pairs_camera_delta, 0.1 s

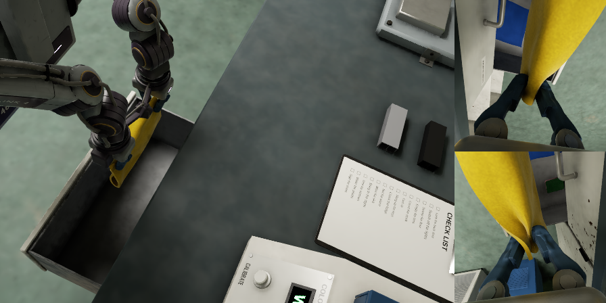R -225 19 842, -16 46 87, 90 42 -6, 6. L -163 -105 919, -15 46 87, -91 -42 6, 6. Base. Camera 1303, 15 -46 -87

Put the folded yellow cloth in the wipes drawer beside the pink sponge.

R: position x=-3 y=+11 z=+20 rotation rx=+0.0 ry=-0.1 rz=+0.0 grip=-1 | L: position x=-3 y=+11 z=+20 grip=-2 | base forward=+0 left=+0 turn_left=+0.0
